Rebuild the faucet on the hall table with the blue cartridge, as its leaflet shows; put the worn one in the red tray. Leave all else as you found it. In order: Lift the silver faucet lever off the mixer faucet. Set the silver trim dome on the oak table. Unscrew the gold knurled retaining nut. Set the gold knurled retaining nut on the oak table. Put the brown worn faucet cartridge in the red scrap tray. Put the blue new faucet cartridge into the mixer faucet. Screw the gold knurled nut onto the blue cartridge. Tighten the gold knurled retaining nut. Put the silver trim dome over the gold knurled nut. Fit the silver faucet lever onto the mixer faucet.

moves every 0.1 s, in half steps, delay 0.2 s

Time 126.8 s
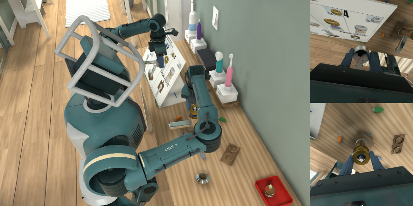C546 R526728460502600503588500453048e527676384 L489704515503600502522501403044e428680544

R501504498
R500504500
R499504502
R499504502
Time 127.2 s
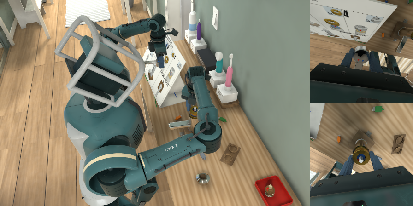C546 R526729460502600503588500453048e527677384 L489704515503600502522501403044e428680544

R500504500
R500506500
R500506500
R500504500
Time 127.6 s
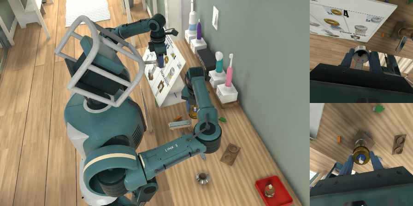C546 R526730460502600503588500453048e527677384 L489704515503600502522501403044e428680544

R500504500
R500504500
R500504500
R500504500
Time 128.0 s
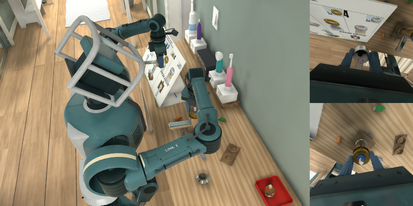C546 R526731460502600503588500453048e527678384 L489704515503600502522501403044e428680544

R499504502
R500504500
R500506500
R500508500
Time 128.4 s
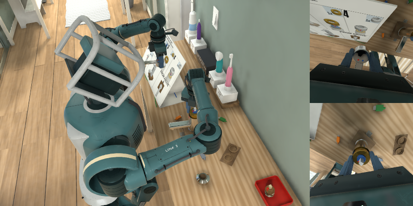C546 R526732460502600503588500453048e527678384 L489704515503600502522501403044e428680544

R500500500
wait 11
R500500500500504500500
R500500500500516500500
R500500500500526500500
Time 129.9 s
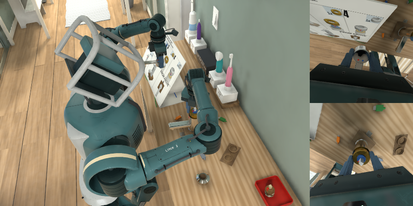C546 R526732460502600503588500453048e527678384 L489704515503600502522501403044e428680544

R500500500500530500500
R500500500500532500500
R500500500500532500500
R500500500500532500500
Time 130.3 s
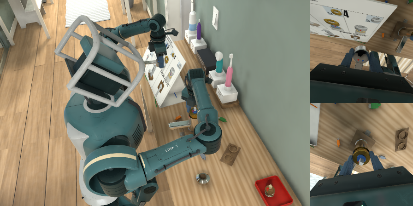C546 R526732460502600502580500439048e527678384 L489704515503600502522501403044e428680544

R500500500500530500500
R500500500500530500500
R500500500500532500500
R500500500500532500500
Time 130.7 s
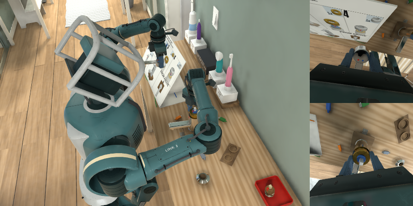C546 R526732460503600502563500423048e527678384 L489704515503600502522501403044e428680544

R500500500500532500500
R500500500500530500500
R500500500500530500500
R500500500500532500500
